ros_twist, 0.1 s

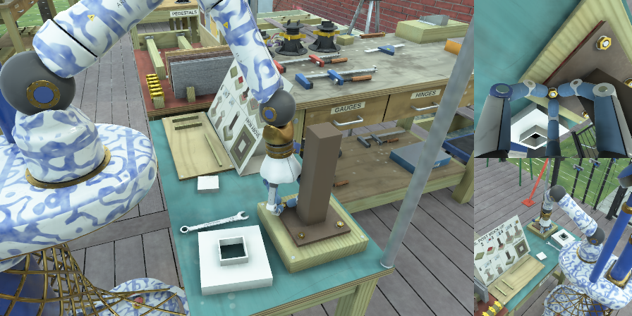R 495 -110 812, 6 -12 -99, 20 -97 13, 19, tips 0 -18 132, 16 8 133, -15 9 132. Base. Camera 224 -611 1349, 25 78 -57, 95 -31 -2

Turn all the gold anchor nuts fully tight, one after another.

twist: {linear: {x: 0.004, y: 0.002, z: -0.003}, angular: {x: 0.09, y: -0.26, z: 0.00}}
gripper: {position: 0.020}
thumb: {thumb_x: 0.000, thumb_y: 0.000, thumb_z: 0.000}
index: {index_x: 0.000, index_y: 0.000, index_z: 0.000}
middle: {middle_x: 0.000, middle_y: 0.000, middle_z: 0.000}
cmd_vel: {linear: {x: 0.000, y: 0.000}, angular: {z: 0.00}}
